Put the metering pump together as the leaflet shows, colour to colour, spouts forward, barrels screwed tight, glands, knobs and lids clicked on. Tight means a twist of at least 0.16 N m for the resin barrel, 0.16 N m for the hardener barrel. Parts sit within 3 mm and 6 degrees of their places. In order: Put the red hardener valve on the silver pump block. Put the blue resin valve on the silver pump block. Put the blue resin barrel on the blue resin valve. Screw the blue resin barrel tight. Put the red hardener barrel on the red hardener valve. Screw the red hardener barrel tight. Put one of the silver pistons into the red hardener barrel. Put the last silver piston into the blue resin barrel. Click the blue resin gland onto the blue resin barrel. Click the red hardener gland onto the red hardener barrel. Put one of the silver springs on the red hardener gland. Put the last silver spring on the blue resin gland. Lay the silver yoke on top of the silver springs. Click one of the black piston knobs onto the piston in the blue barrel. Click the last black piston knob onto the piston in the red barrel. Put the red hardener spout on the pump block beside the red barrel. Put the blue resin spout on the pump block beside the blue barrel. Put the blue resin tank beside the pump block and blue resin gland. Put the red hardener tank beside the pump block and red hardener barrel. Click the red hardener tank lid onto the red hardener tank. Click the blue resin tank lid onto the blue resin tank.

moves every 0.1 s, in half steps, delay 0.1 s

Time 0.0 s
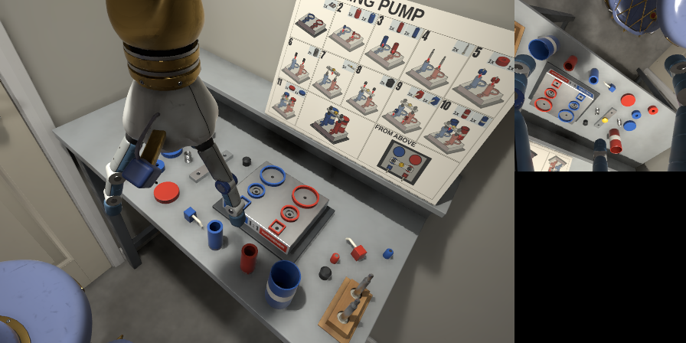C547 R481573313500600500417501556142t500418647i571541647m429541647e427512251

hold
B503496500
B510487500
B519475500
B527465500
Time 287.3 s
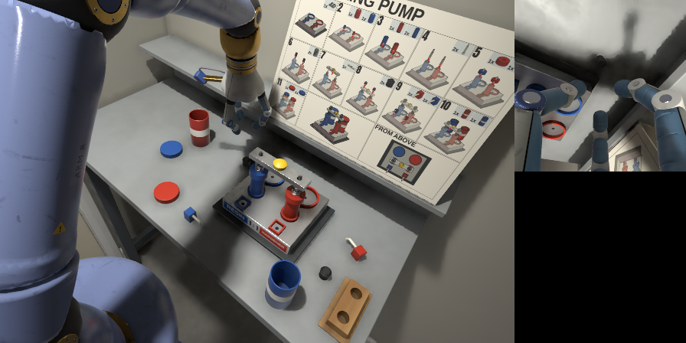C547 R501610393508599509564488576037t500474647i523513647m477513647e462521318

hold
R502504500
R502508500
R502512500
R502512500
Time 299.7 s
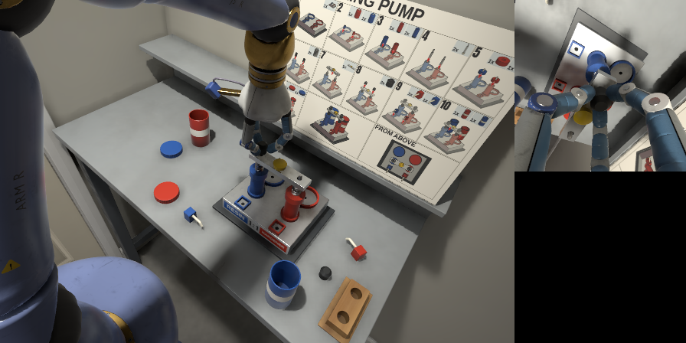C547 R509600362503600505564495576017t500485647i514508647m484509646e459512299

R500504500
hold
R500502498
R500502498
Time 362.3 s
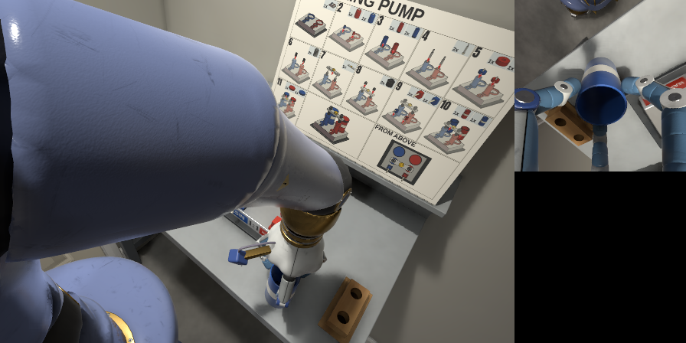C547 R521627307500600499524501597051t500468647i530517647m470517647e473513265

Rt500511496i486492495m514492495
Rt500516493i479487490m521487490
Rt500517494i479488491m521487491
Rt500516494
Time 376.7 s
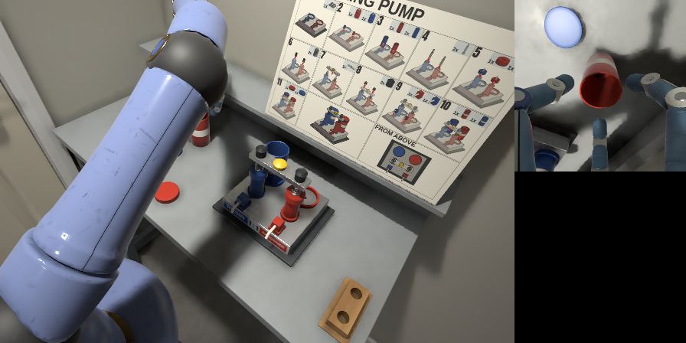C547 R471620418500600499564501576065t500460646i535520647m465520647e481550338

R500510500
R500510500
R500510500
R500510500
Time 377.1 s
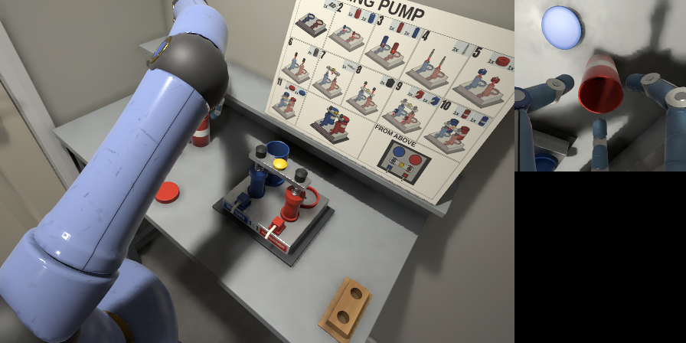C547 R471622418500600499564501577065t500460646i535520647m465520647e482550338

R500510500
R500510500
R500512500
R500512500
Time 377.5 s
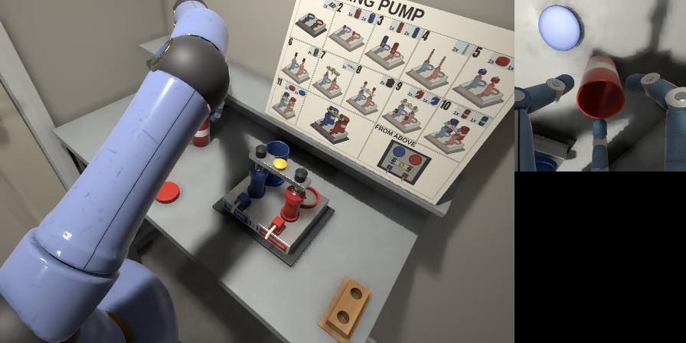C547 R471624418500600499564501577065t500460646i535520647m465520647e482551338

R500510500
R500508498
hold
hold
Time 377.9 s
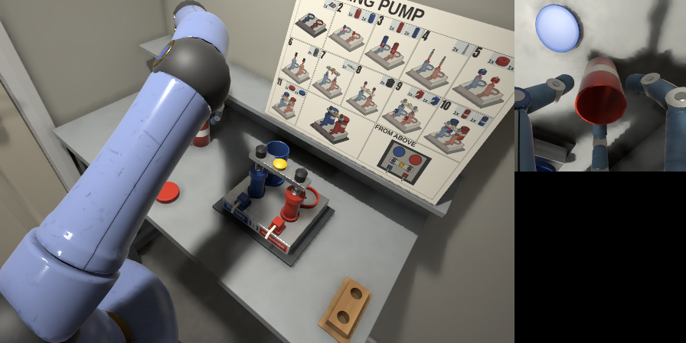C547 R471627418500600499564501577065t500460646i535520647m465520647e482552338

hold
Rt500505500i496498500m504498500
hold
Rt500505500i496498500m504498500
Rt500505500i496498500m504498500
Rt500505500i496498500m504498500
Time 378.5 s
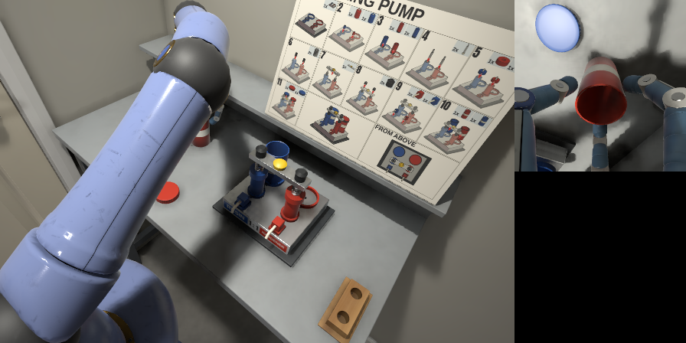C547 R471627418500600499564501577057t500464646i532518647m468518647e482552338

Rt500505500i496498500m504498500
Rt500505500i496498500m504498500
Rt500503499i496498499m504498499
Rt500509497i488493496m512493496
Rt500515494i480488491m520489491
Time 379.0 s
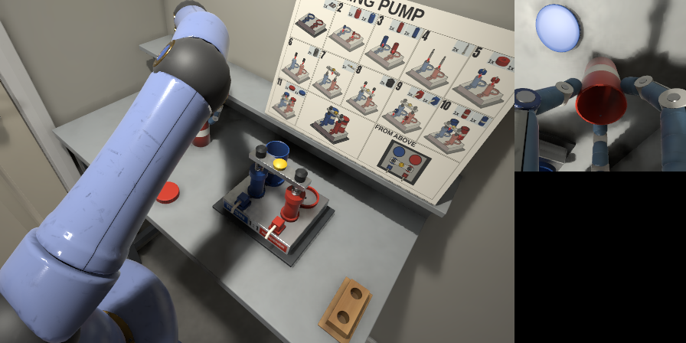C547 R471627418500600499564501577049t500469647i529517647m471517647e482552338

Rt500516494i479487491m521488491
Ri479488491
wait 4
R500494500
R500488500
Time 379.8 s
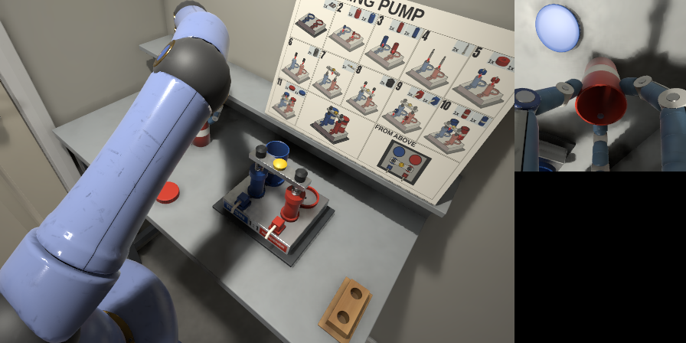C547 R471627418500600499564501577047t500470646i528516646m473516646e482552338

R500480500
R500472498
R500458498e499492494
R500448498
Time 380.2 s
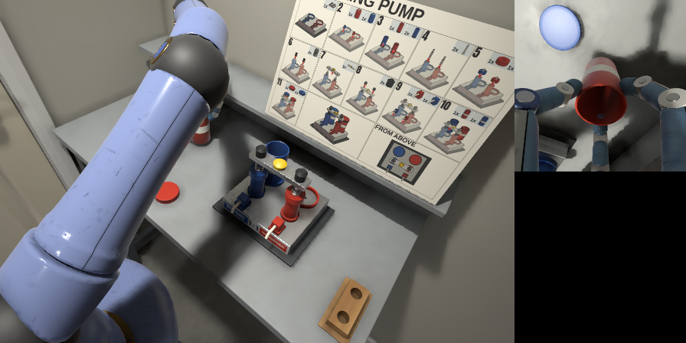C547 R471623418500600500564501577047t500470646i528516646m473516646e482550338

R500442498
R499438496
R503438492
R512440488
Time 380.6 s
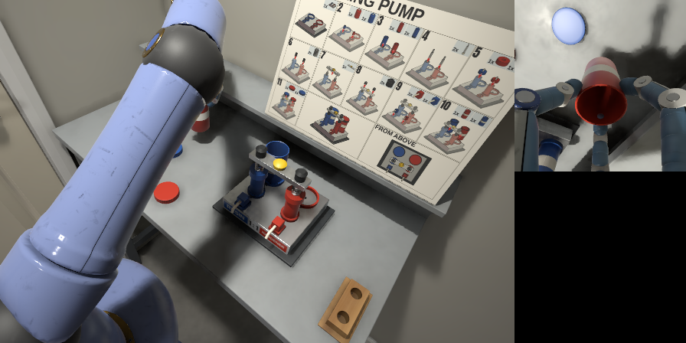C547 R471611417500600500564500577047t500470646i528516646m473516646e480547336

R519442480
R522446475
R527450469500502500500
R531454468500508500500e514480472
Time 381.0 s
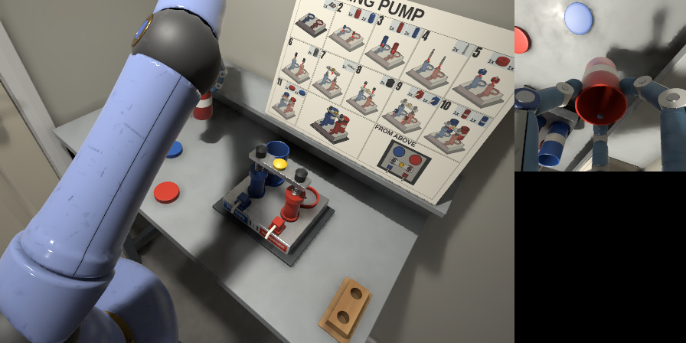C547 R474598413500600500564500577047t500470646i528516646m473516646e480542332

R533454468498518500500
R535456469498528500500
R535460467500532500500
R540466463500532500500i479489491m519488491
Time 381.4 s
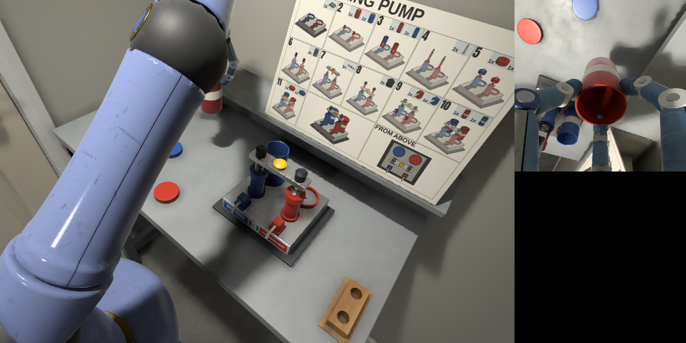C547 R481589407500600500573500568047t500470646i528516646m473516646e482537326

R544476460498532500500
R546484460498532500500
R546490458500532500500
R548494458500532500500e517484462
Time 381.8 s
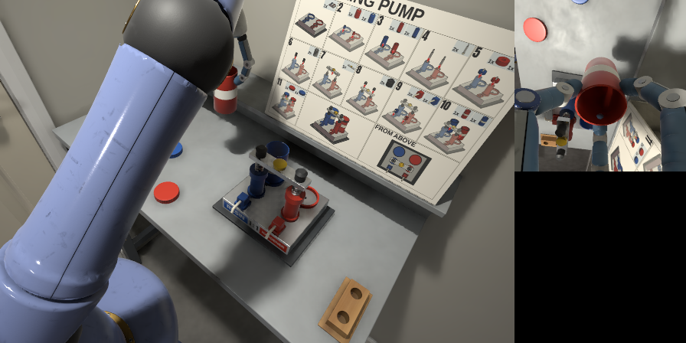C547 R490583399500600500587500548047t500470646i528516646m473515646e484532318

R548498458500532500500
R550498459500532500500
R550498459500532500500
R548500460498532500500
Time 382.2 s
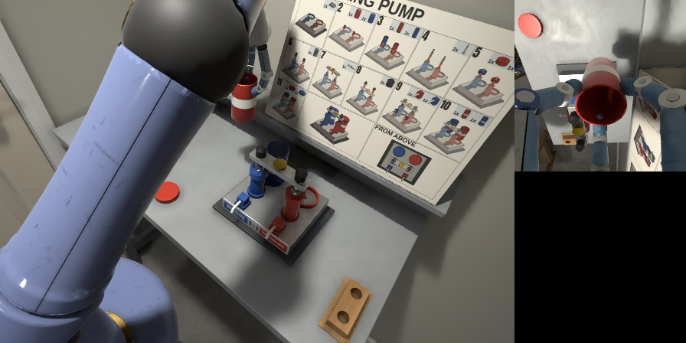C547 R501582390500600500596500526047t500470646i528516646m473515646e487528310

R548500460498532500500
R548500460500532500500
R550498459500532500500e510496471
R550498459500532500500
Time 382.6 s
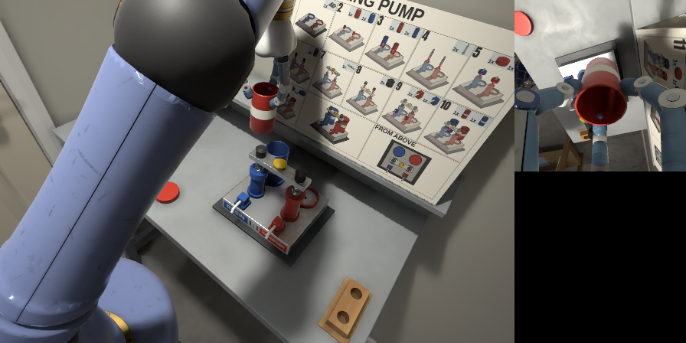C547 R511583381500600500600500502047t500470646i528516646m473515646e488526304

R550500461498532500500
R548498460498530500500
R550500459500520500500
R550500459500510500500
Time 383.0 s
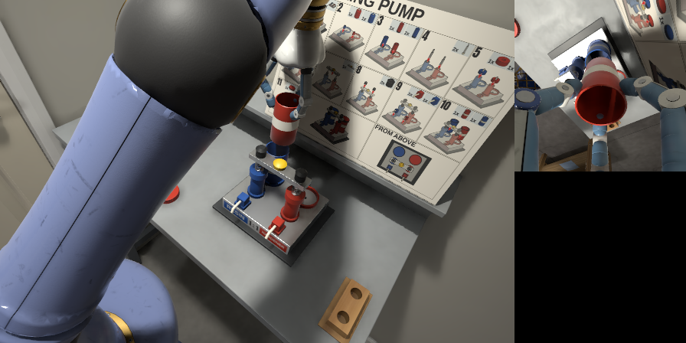C547 R522582373499600500598501479047t500470646i528516646m473515646e490525299

R550502459
R548506460
R543520464e517506476
R535534469
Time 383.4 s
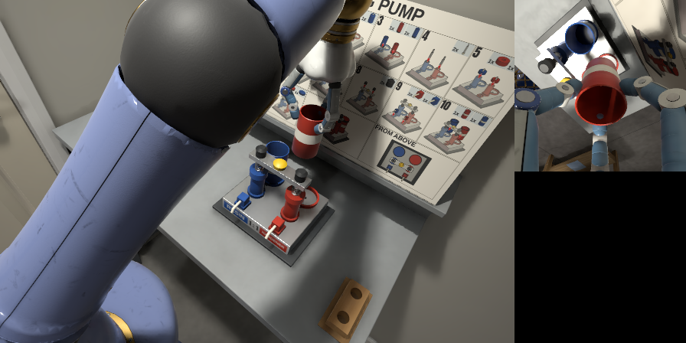C547 R533583364499600500597501475047t500470646i528516646m473515646e492525295

R521548481
R507558491
R499562496
R499562496
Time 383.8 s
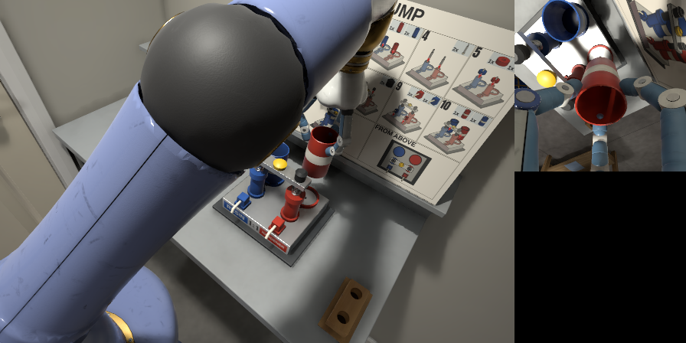C547 R538593360499600500597501475047t500470646i528516646m473515646e495527292

R498558498e513510492
R498552500
R500544500
R498534500
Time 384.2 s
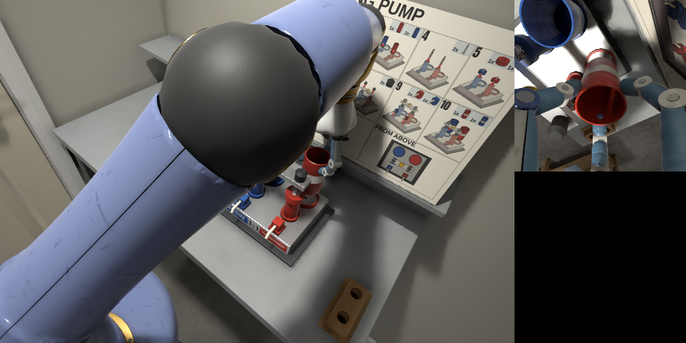C547 R538606359499600500597501475047t500470646i527516646m473515646e498529291

R498522500
R500512500
R500506500
hold
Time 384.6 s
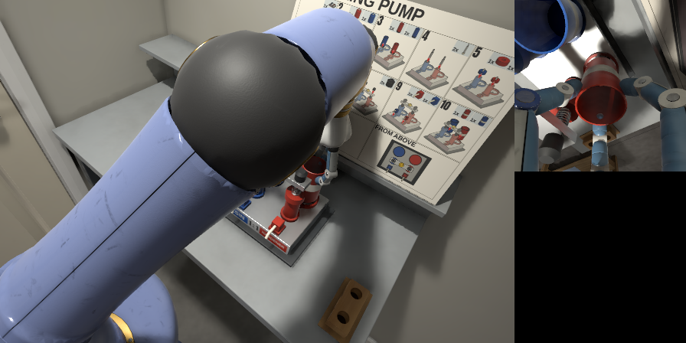C547 R538611359499600500597501475047t500470646i527516646m473515646e499530291

hold
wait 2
R500500500
R500502500
Ri480488491m520489492
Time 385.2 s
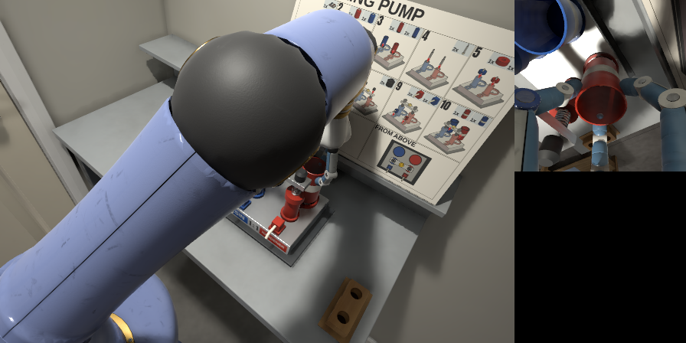C547 R538612359499600500597501475047t500470646i527516646m473515646e499530291

R500502500
R500502500
R500504500
hold
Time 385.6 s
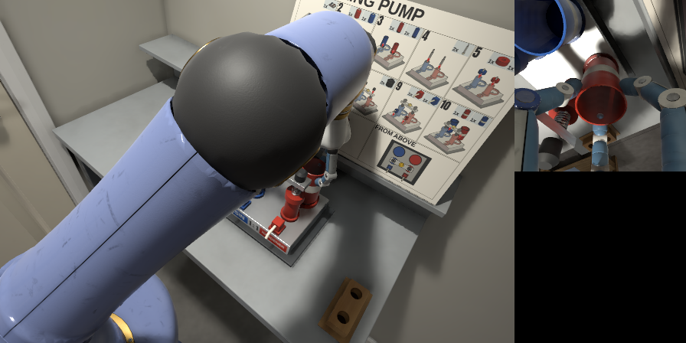C547 R538612359499600500597501475047t500470646i528516646m473516646e499530291

R500502500
R500502500
R500502500
R500502500
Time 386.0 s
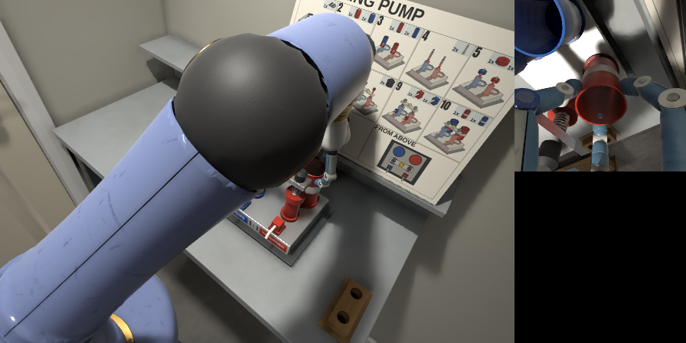C547 R538613359499600500597501475047t500470646i528516646m473516646e499530291

hold
R500502500
R500502500
R500504498
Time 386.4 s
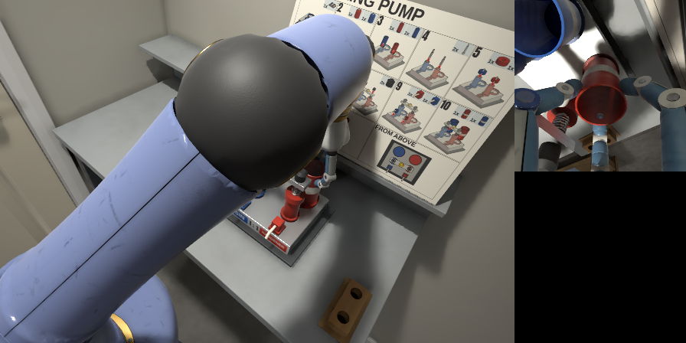C547 R538614359499600500597501475047t500470646i528516646m473516646e499530291

hold
R500502500
hold
R500502500
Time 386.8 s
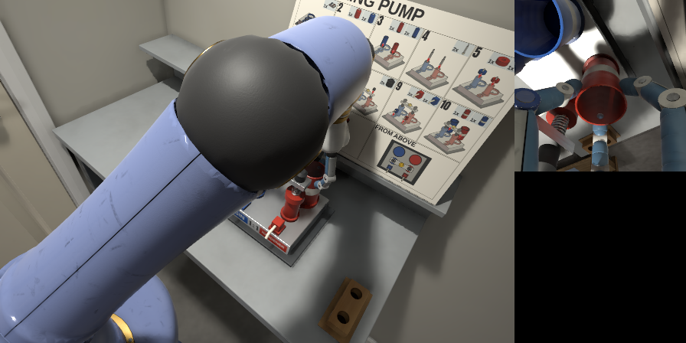C547 R538614359499600500597501475047t500470646i528516646m473516646e499530291

R500502500
R500502500
R500502500
R500504500
hold
R500498500
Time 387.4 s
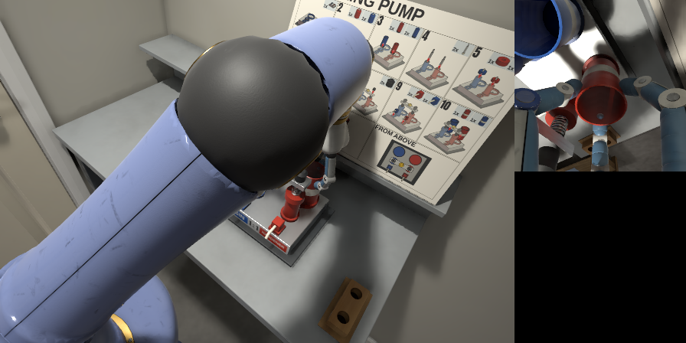C547 R538615359499600500597501475046t500470646i528516646m473516646e500531291

hold
R500500500
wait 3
Rt500510497i487493496m512493496
Rt500502500i498499500m502499500
Rt500499500i501500500m499500500
Rt500498500i501500500m499501500
Rt500498500i501500500m499501500
Rt500498500i502501500m498501500
Rt500492500i507504500m494504500
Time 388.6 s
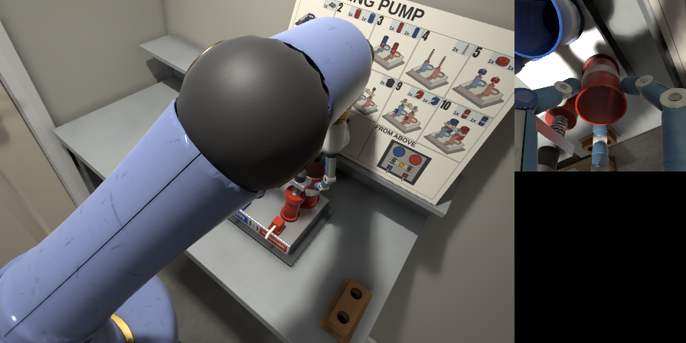C547 R538615359499600500597501475051t500467646i530517647m471517646e499531291

Rt500491500i508505500m493504500
Ri505503500
hold
hold
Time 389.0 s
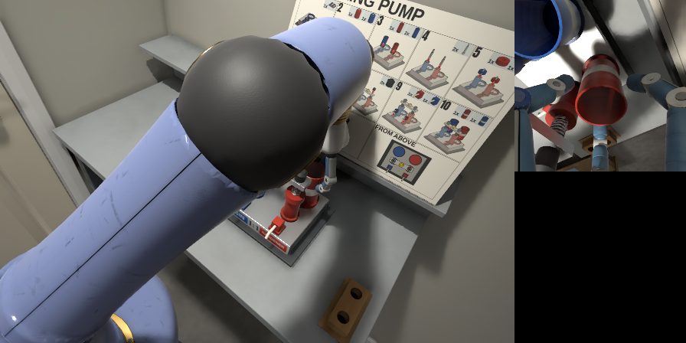C547 R538615359499600500597501475067t500459647i536521647m465521647e499531291

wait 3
R500494500
R500486500
R498474500
R498462500
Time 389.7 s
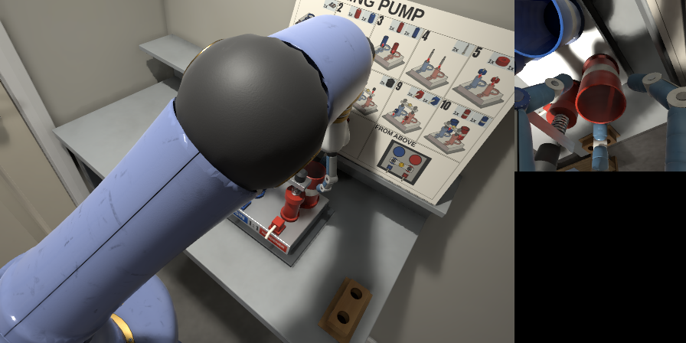C547 R538613359499600500597501475068t500458646i536521647m464521647e499530291

R500446500
R498434500
R486428502
R467432507
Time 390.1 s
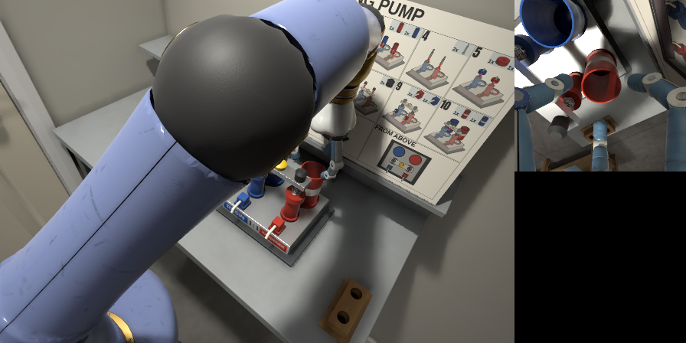C547 R538602359500600500597500475068t500458646i536521647m464521647e496527291

R446450513e468476496
R427472516
R419488517
R417496517
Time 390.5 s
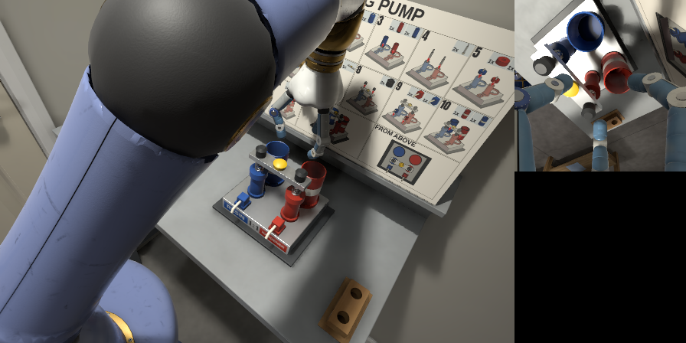C547 R527592362500600500597500475068t500458646i536521647m464521647e489522290

R419500517
R417500519e468482499
R417500517
R419504515
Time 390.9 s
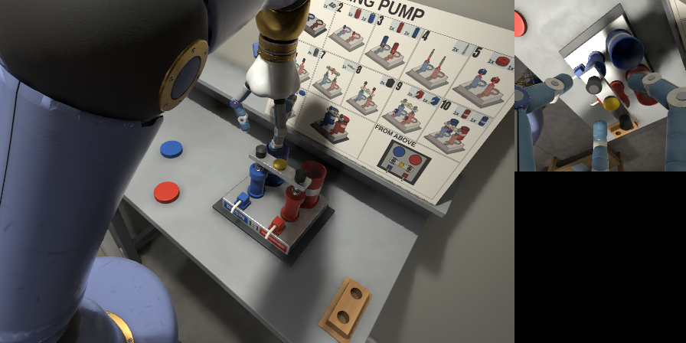C547 R509591365500600500597500475068t500458646i536521647m464521647e480517290

R419512513
R420520511
R424530507e478492501
R427540504
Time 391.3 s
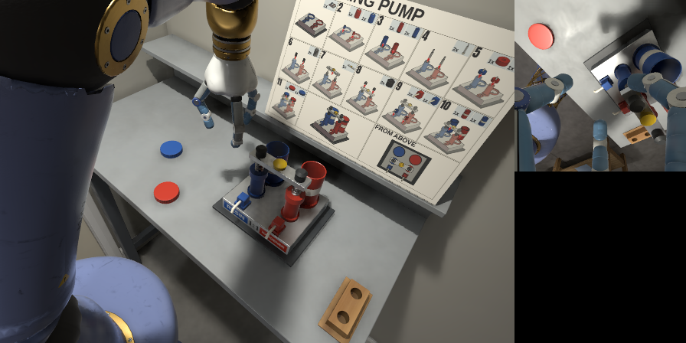C547 R491594368500600500597500475068t500458646i536521647m464521647e472513291

R431546500
R433546501
R433548501
R433548501
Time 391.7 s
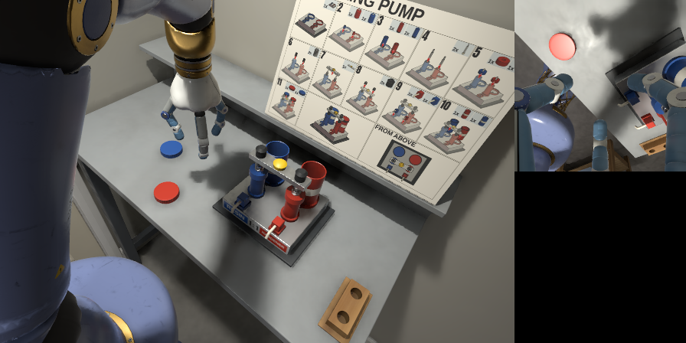C547 R476603368500600500597500474068t500458646i536521647m464521647e469513292

R436550499
R437554499e505508521
R447562501
R460570500
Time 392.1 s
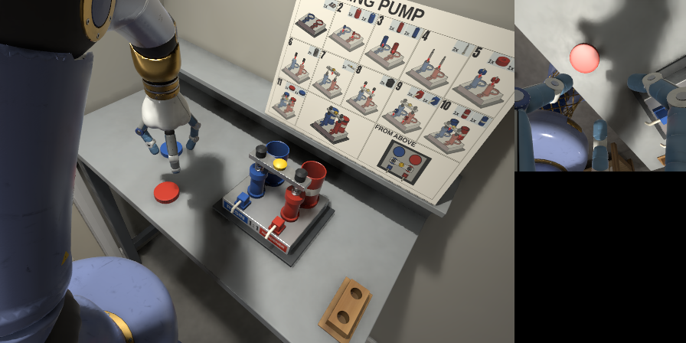C547 R462615368500600499597500474068t500458646i536521647m464521647e468514297

R474572500
R486568500502500500500
R494556499e520520531
R498544500
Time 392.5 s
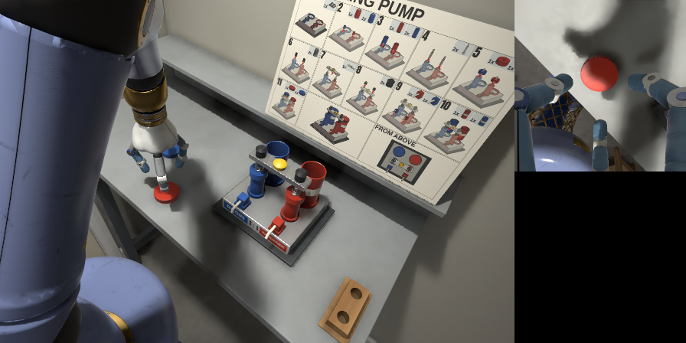C547 R456630368500600499597500474068t500458646i536521647m463521647e471518306

R500530500
R502516498
R500506500
R500502500
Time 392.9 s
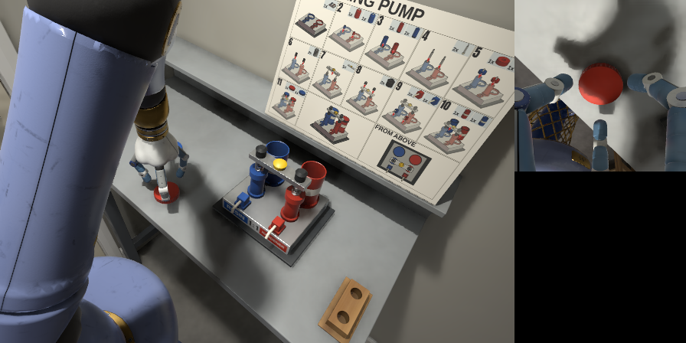C547 R455637368499600500597501474068t500458646i536521647m463521647e474521310

hold
hold
hold
R500504498
R500510498
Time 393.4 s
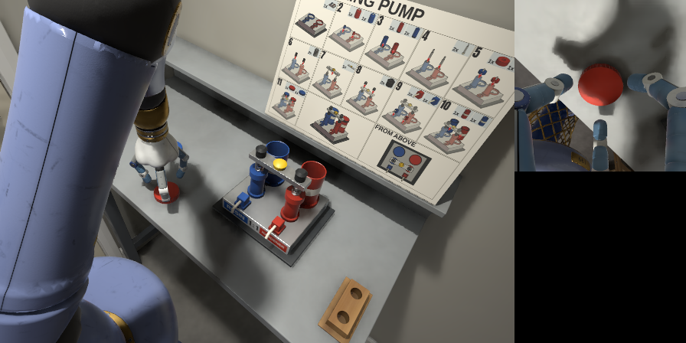C547 R455638368500600500597501475068t500458646i536521647m463521647e474521310

R500512498
R500512500
R498510500
R500510500
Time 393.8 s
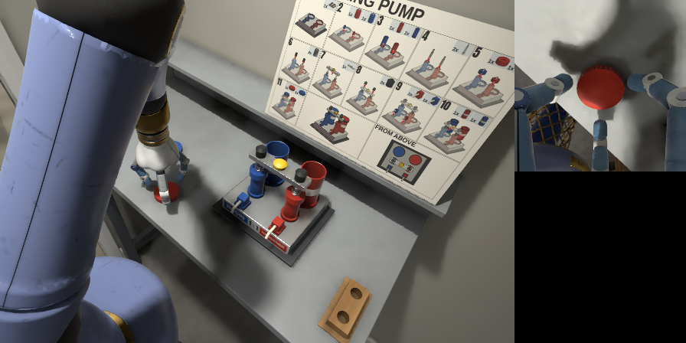C547 R455640367499600500597501474068t500458646i536521647m463521647e474522311

R500510500
R500512500
R500512500
R500510500
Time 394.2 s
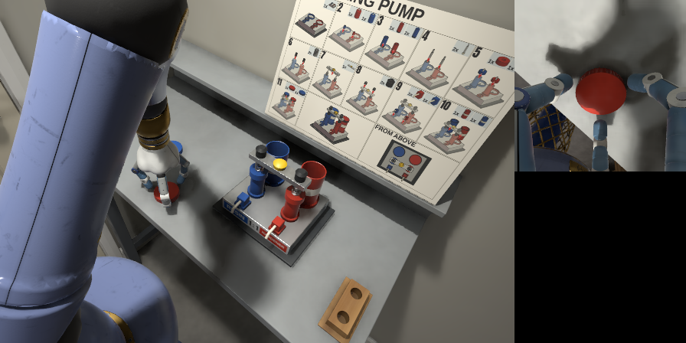C547 R455643367500600500597500475068t500458646i536521647m463521647e474523313

R500508500
R500506500
hold
R500502500
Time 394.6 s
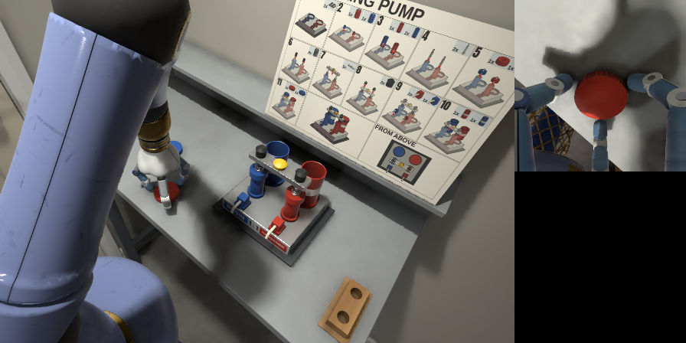C547 R455644367499600500597501475068t500458646i536521647m463521647e475523314

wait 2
R500500500
R500502498
hold
R500500500
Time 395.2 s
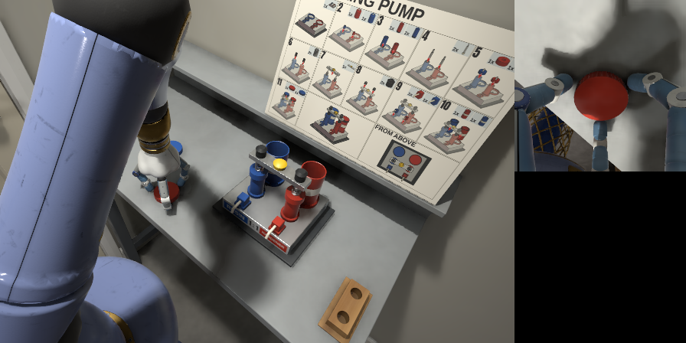C547 R455645367500600500597500475068t500458646i537521647m464521646e475524314

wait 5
Rt500501500i499500500m501499500
Rt500505500i496498500m504498500
hold
Rt500505500i496498500m504498500
Rt500505500i496498500m504498500
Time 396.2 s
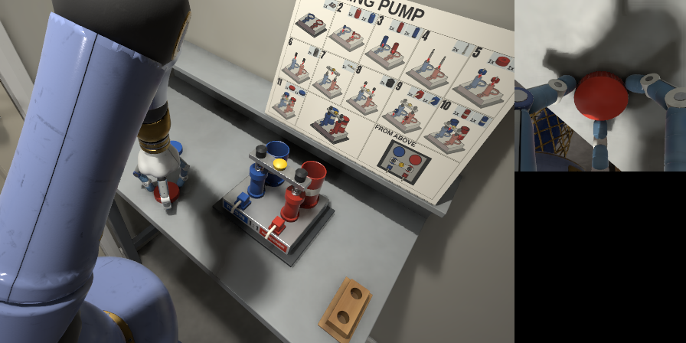C547 R455645367500600500597500475061t500462647i534520647m466520647e475524314

Rt500505500i496497500m504497500
Rt500505500i496497500m504497500
Rt500502500i498499500m502499500
Rt500507498i490494497m509495497
Rt500513496i483490494m517490494
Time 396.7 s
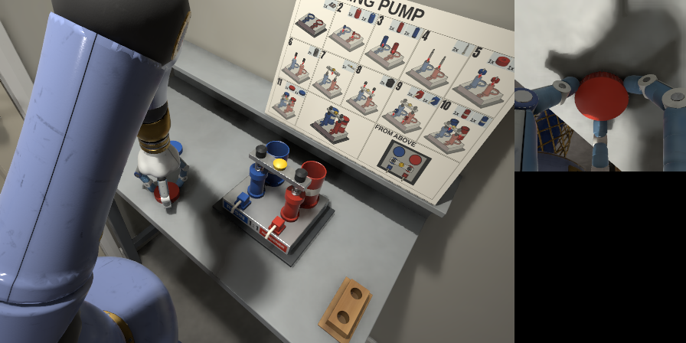C547 R455645367500600500597500475056t500466647i532519647m469518647e475523314

Rt500516494i479488492m520488492
Rm519489493
hold
hold
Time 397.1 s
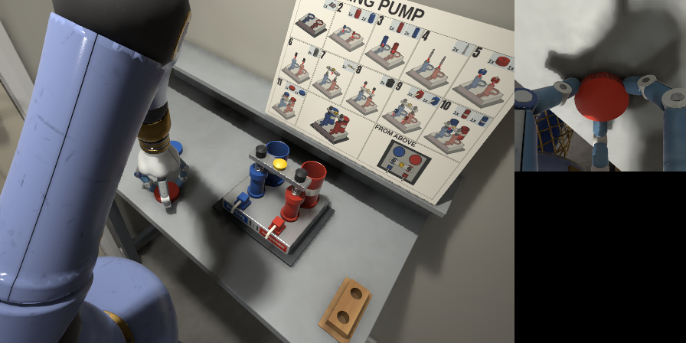C547 R455645367500600500597500475053t500467646i531518646m470517646e475524314

R500496500
R500494500
R500490500
R500488500
R500484500
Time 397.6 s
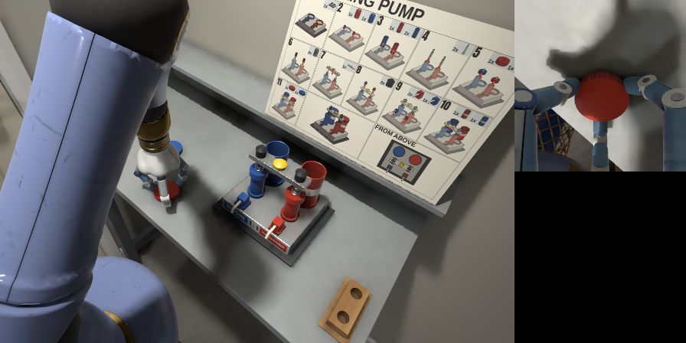C547 R455644367499600500597501474053t500467646i531518646m470517646e474523314

R500480500
R500480500
R500482500
R500486498
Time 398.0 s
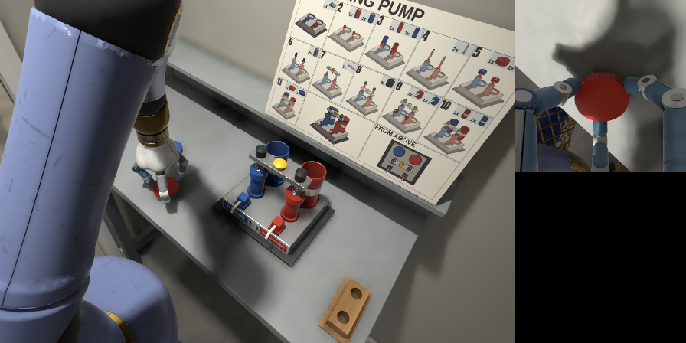C547 R455640367500600500597500475053t500467646i531518646m470517646e474521311

R500490500
R500494500
hold
hold
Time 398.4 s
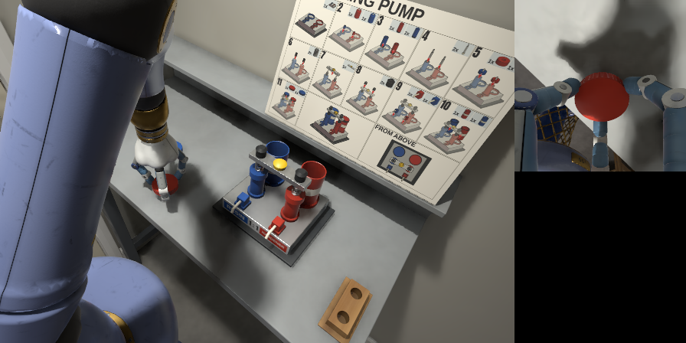C547 R455638367500600500597500474053t500467646i531518646m470517646e473520310

R500494500
R500486500m519490493
R500472500
R500460498
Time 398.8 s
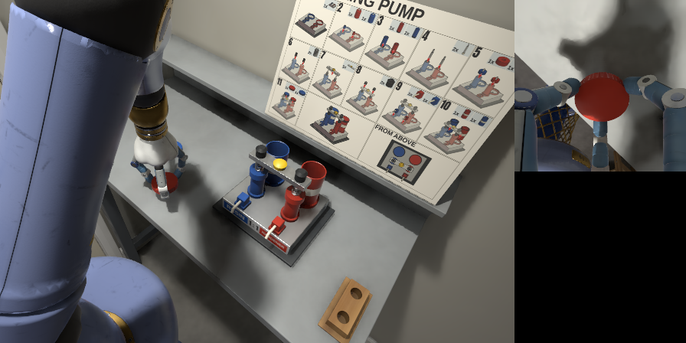C547 R455635367500600500597501475053t500467646i531518646m470518646e473520309

R502444500
R504432501e485480464
R514426500
R528424500
